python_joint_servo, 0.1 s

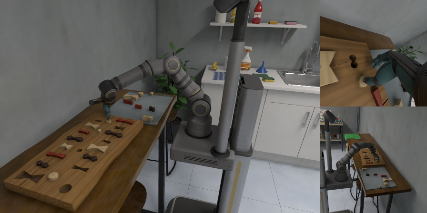R joints -4 33 38 82 -57 83 112, 515 151 59, 0 0 -100, 51 -86 0, 37, tips 13 15 105, 20 64 106, 5 64 106. Torso joints 591. Base. Camera -4 1012 580, 24 -87 -43, -96 -27 1
arm.servo_j([-0.068, 0.583, 0.662, 1.437, -0.992, 1.448, 1.951])
arm.gripper.move(0.037)
arm.move_thumb(0.013, 0.015, 0.105)
arm.move_index(0.020, 0.064, 0.106)
arm.move_middle(0.005, 0.064, 0.106)
torso.move(0.591)
base.move(0.000, 0.000, 0.000)

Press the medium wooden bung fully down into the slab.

arm.servo_j([-0.060, 0.572, 0.663, 1.444, -0.988, 1.449, 1.944])
arm.gripper.move(0.036)
arm.move_index(0.020, 0.063, 0.106)
